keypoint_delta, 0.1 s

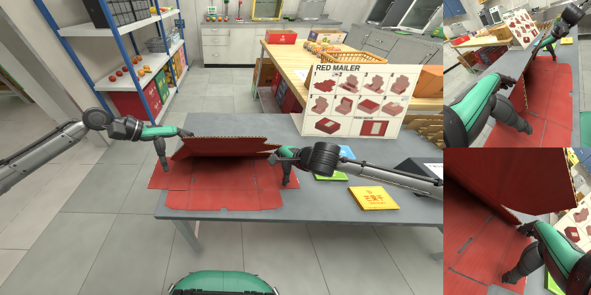R 212 448 320, 1 100 4, 0 -4 100, 96, tips 14 -14 121, 21 106 124, 4 107 125, -12 107 122, -28 103 103. L -126 353 300, 36 91 -19, -72 14 -68, 96, tips 15 12 123, 22 -106 124, 4 -107 125, -12 -107 122, -29 -104 102. Base. Head 2 36. Camera 462, 0 72 69, 100 0 0

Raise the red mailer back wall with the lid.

R501517499499501506500501494t505506501i500501500m501497502r500500500l500501499 L509509481468509524485511504t500500501i500503501m500500500r500500500l500500500 B500500500
